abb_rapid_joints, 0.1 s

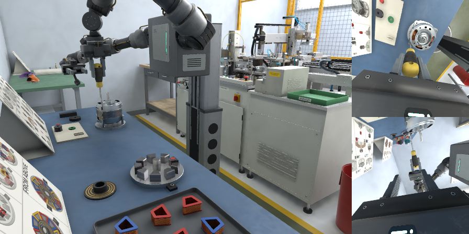R joints 72 53 -88 97 -13 55 64, 504 -152 240, -17 98 -6, -98 -17 0, 55. L joints 130 7 -121 114 -51 28 -64, 443 67 251, -1 -1 -100, -98 -19 1, 32. Torso joints 794. Base. Camera 596 1175 390, -40 -87 -30, -91 42 -1
T_ROB_R: MoveAbsJ [72.3,53.3,-88.0,96.6,-12.9,54.7,63.7], vmax, fine, tool0;
T_ROB_R: g_MoveTo 55.3;
T_ROB_L: MoveAbsJ [130.1,6.9,-120.5,113.5,-51.1,27.6,-63.5], vmax, fine, tool0;
T_ROB_L: g_MoveTo 32.4;
Set_torso [794.0];
Set_base [0.0,0.0,0.0];

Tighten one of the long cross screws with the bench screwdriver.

T_ROB_R: MoveAbsJ [72.4,53.2,-88.0,96.3,-13.0,54.8,63.8], vmax, fine, tool0;
T_ROB_L: MoveAbsJ [131.3,6.1,-122.9,114.4,-48.4,26.6,-92.6], vmax, fine, tool0;
T_ROB_L: g_MoveTo 0.2;
Set_base [0.1,0.0,0.0];
